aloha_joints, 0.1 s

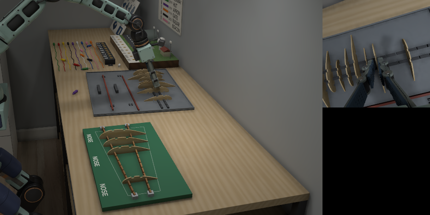R joints -20 45 -13 75 7 41 11, 711 117 908, 34 -2 -94, -6 -100 0, 11. Torso joints 306. Base. Camera 250 -1455 1537, 27 87 -42, 96 -28 3
[-0.343, 0.786, -0.229, 1.310, 0.115, 0.723, 0.192, 0.08, 0.306, 0.000, 0.000, 0.000]

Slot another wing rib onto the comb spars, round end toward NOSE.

[-0.341, 0.801, -0.225, 1.321, 0.117, 0.694, 0.192, 0.08, 0.306, 0.000, 0.000, 0.000]
